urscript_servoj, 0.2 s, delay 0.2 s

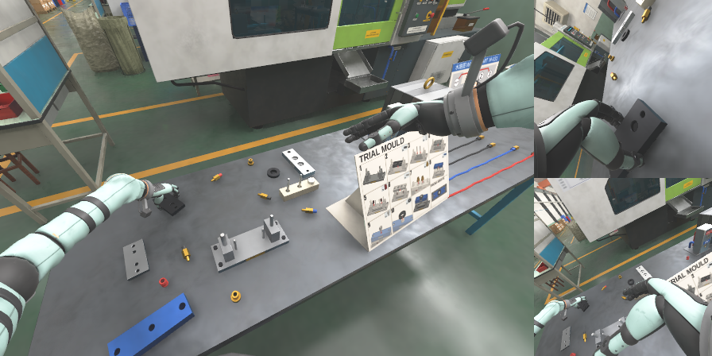R joints 67 74 -31 123 -102 72 -100, 428 -101 417, -18 86 -48, 92 -3 -40, 81, tips 13 -10 103, 18 89 104, 3 89 105. L joints 36 54 -31 65 82 -47 -18, 584 421 13, 11 17 -98, -87 49 -2, 50, tips 12 -9 105, 17 -71 105, 3 -71 105. Torso joints 279. Base. Camera 125 10 611, 72 8 -69, 10 -99 -1
servoj([1.1706, 1.2905, -0.5412, 2.1390, -1.7749, 1.2534, -1.7480]) # right
rq_move(0) # right
set_thumb([0.013, -0.010, 0.103]) # right
set_index([0.018, 0.089, 0.104]) # right
set_middle([0.003, 0.089, 0.105]) # right
servoj([0.6235, 0.9339, -0.5484, 1.1352, 1.4372, -0.8290, -0.3181]) # left
rq_move(98) # left
set_thumb([0.012, -0.009, 0.105]) # left
set_index([0.017, -0.071, 0.105]) # left
set_middle([0.003, -0.071, 0.105]) # left
set_torso([0.279])
set_base([0.000, 0.000, 0.0000])

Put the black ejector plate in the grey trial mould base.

servoj([1.1671, 1.2957, -0.5360, 2.1458, -1.7727, 1.2518, -1.7450]) # right
servoj([0.5825, 1.0691, -0.5423, 1.4630, 1.2522, -0.9569, 0.1815]) # left
rq_move(145) # left
set_thumb([0.015, -0.045, 0.095]) # left
set_index([0.017, -0.047, 0.101]) # left
set_middle([0.004, -0.059, 0.102]) # left
set_base([0.000, 0.000, -0.0003])
